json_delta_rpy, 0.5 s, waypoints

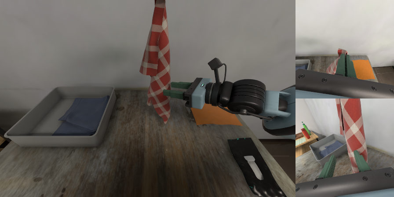R 553 -83 1033, 56 79 -26, 81 -58 0, 50. L 606 -27 1306, 82 -21 -53, -25 -97 0, 2. Base. Head 0 40. Camera 216 0 1270, 76 0 -64, 0 -100 0

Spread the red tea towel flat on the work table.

{"right": {"position": {"x": 4.7, "y": 32.4, "z": -0.1}, "rotation": {"roll": 0.0, "pitch": -0.1, "yaw": -0.1}}, "left": {"position": {"x": 0.0, "y": -0.1, "z": -0.1}, "rotation": {"roll": 0.2, "pitch": 0.3, "yaw": -0.1}, "grip": 0.00}, "base": {"forward": -0.1, "left": -0.2, "turn_left": 0.0}, "head": {"pan": 0.1, "tilt": 0.0}}
